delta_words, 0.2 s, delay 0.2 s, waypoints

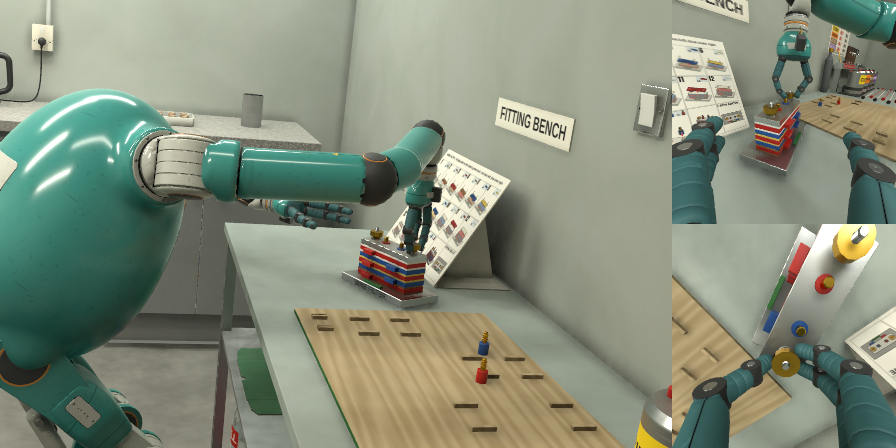R 216 455 1738, 0 100 0, 40 0 92, 23, tips 0 -20 145, 12 20 146, -12 20 146. L 32 454 1877, 84 9 -53, -54 0 -84, 126, tips 0 75 145, 12 -74 147, -12 -74 147. Base. Camera 583, 3 24 97, 99 -11 0

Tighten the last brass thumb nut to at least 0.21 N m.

R up 1 cw 10 close 15t500506498i500495499m500494498 L right 0 B500500500
